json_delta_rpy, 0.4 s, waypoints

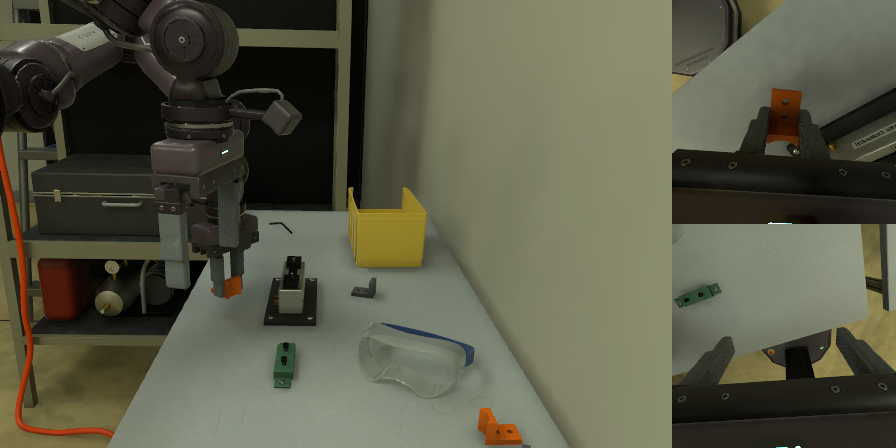R 441 48 254, 0 0 -100, 0 -100 0, 110. L 312 397 56, 1 0 -100, 43 90 0, 30. Base. Camera 686 -460 460, -20 93 -30, 98 22 2

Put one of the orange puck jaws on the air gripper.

{"right": {"position": {"x": -0.3, "y": -0.2, "z": 0.2}, "rotation": {"roll": 0.1, "pitch": -0.1, "yaw": 0.0}}, "left": {"position": {"x": 15.9, "y": 25.7, "z": 57.6}, "rotation": {"roll": 0.3, "pitch": 0.3, "yaw": -19.9}, "grip": 0.00}}
